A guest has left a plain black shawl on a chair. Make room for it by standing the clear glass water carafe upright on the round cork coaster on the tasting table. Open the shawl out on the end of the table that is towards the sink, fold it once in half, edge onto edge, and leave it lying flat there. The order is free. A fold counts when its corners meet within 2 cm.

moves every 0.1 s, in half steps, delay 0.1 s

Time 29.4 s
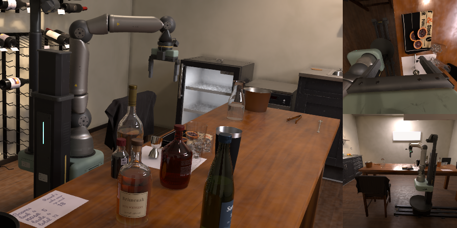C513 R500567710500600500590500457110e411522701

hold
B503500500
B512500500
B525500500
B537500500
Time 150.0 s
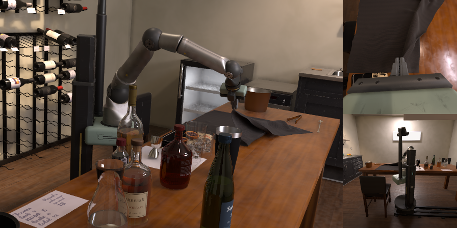C513 R583596729521582554594499465002e486524716

R416524532496466500500
R418530531496468500500
R419534529494470502500
R419536529494470502500
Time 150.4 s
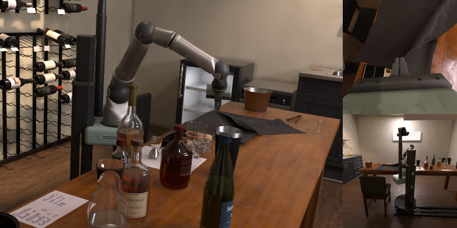C513 R564602737508584554599498488002e477518719

R421536528494470502500
R421538528494470502500
R422538527494470500500
R427538523496474500500
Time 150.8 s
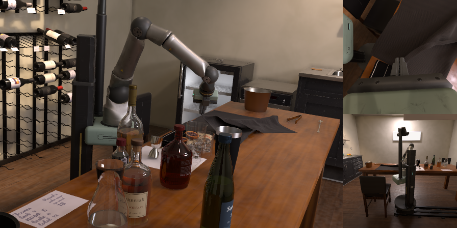C513 R547610743495586551599500511002e472514723

R433538521496478500500
R441536520496482501500
R447536517498486501500
R451536513498488501500e490498496
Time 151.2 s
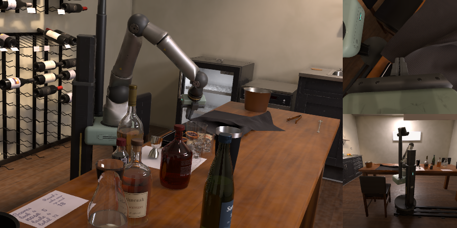C513 R532618748486588546596500528002e469511726

R451534513498490501500
R456532514500492500500
R464528512499492498500
R481516506
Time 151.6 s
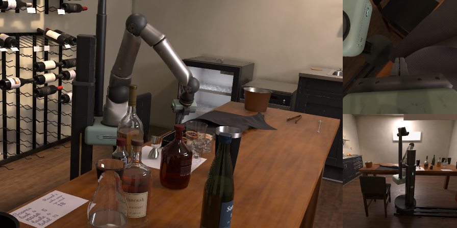C513 R521626752483588544593500535002e467511726

hold
hold
R500500500
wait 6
R489506500
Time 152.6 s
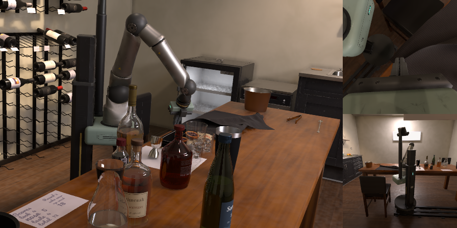C513 R519628752482588544593500537002e466511726

R479514502
R475516502
R475514502
R475514502
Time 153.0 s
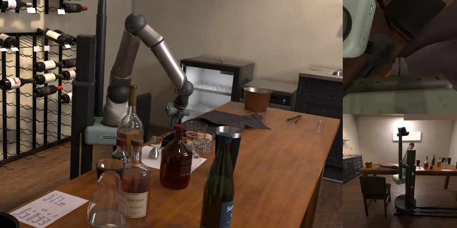C513 R515631753482588544593500537002e466511726

R478514500500498500533
R487508499
hold
hold
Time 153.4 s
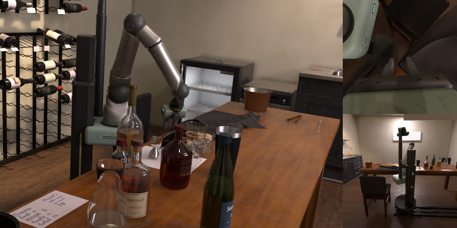C513 R511633753482588544593500538035e465511726

R502496499
R502476495
R503454492
R505440491
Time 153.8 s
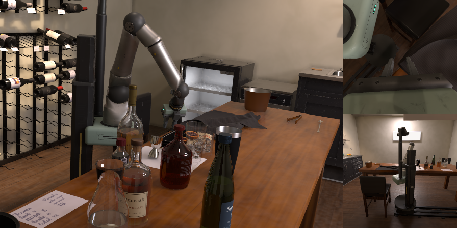C513 R511631752482588543592500538035e463510728

R510436492501502502500
R519442499498506501500
R530452505496510501500
R545460514493520503500
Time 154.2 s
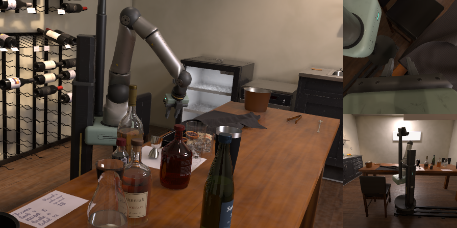C513 R513618751483589543593500536035e458504740

R558468522488528503500
R567476527484532502500
R572478529484534504500
R575478530486536503500
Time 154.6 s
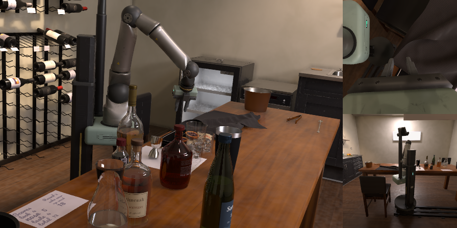C513 R525610755489592537598505517035e459503745

R575480530486536502500
R573480531486534502500
R573478531486534502500
R575478530484536502500
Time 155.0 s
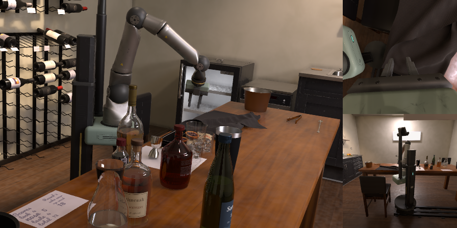C513 R542606762495596529599508490035e466505745

R575478530484536502500
R573480531486534502500
R570478530486534502500
R572478529484534504500
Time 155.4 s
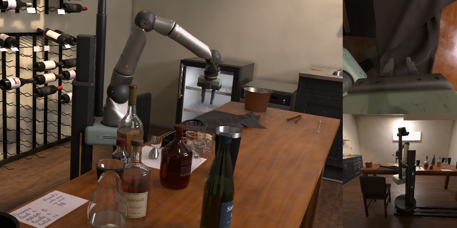C513 R558601768500598518593507463035e476507745

R570478530484534504500
R568480529486534502500
R562482527487532501500
R551486520490524502500
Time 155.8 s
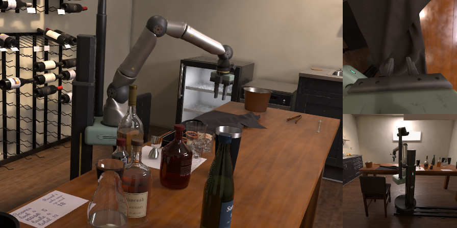C513 R574596774500600507580504440035e490513748

R536490514492516501500
R518494508496510500500
hold
hold
